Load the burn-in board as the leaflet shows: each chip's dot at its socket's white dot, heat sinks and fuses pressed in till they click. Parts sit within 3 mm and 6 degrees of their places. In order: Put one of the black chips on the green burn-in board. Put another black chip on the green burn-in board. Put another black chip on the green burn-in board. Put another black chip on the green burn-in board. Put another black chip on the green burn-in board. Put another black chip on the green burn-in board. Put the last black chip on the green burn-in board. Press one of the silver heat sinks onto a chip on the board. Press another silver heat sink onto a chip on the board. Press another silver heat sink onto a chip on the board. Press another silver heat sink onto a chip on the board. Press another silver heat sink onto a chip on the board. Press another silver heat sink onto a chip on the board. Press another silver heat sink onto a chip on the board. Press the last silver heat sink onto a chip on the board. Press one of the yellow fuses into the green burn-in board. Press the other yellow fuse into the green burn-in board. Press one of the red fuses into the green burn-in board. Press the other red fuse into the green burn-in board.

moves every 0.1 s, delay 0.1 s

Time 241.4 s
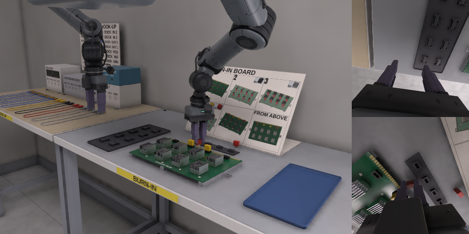C516 R523599518500600500591500542019e550500456 L426577541500600500574500433060e368461553

R500487500
R500486500500501500500
R500487501500504500500
R498488500499509500500
R496487500499515500500
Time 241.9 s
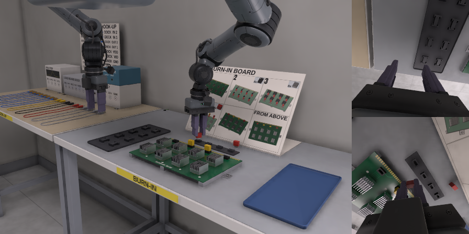C516 R523592518500600500593500537019e552498455 L426577541500600500574500433060e368461553

R493489501500518500500e501498501
R491491500500518500500e499498502
R489494500500518500500
R487496501500519500500
R486499501500519500500
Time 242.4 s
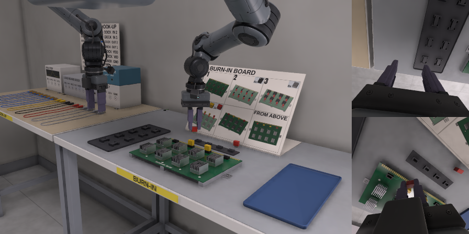C516 R518587518500600500600500504019e551498456 L426577541500600500574500433060e368461553

R486500501500518500500
R487500501500518500500
R486500501500519500500e494498506
R486500502500519500500e496492510
R486500502500519500500e496491511
